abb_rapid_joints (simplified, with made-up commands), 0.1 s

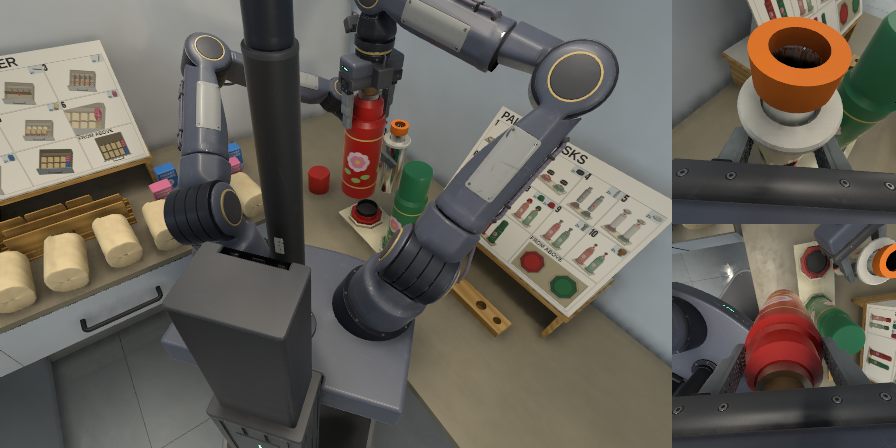R joints 10 24 77 94 -31 100 -157, 308 -45 434, 0 -1 -100, 71 -70 0, 78. L joints 11 58 46 90 -6 38 -75, 478 -110 231, -10 -80 -60, -99 12 0, 55. Torso joints 570. Base. Camera -345 -141 819, 67 15 -73, 26 -96 4
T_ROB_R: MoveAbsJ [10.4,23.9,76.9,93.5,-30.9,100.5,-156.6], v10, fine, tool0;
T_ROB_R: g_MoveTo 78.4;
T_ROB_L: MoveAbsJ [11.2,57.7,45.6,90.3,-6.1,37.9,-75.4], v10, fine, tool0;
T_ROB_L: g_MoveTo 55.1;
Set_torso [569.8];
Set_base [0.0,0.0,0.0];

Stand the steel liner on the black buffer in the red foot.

T_ROB_R: MoveAbsJ [10.3,23.9,76.9,93.3,-30.9,100.8,-156.6], v10, fine, tool0;
T_ROB_R: g_MoveTo 66.4;
T_ROB_L: MoveAbsJ [17.0,54.6,48.1,93.8,-4.4,43.7,-80.7], v300, fine, tool0;
T_ROB_L: g_MoveTo 44.3;
Set_torso [568.6];
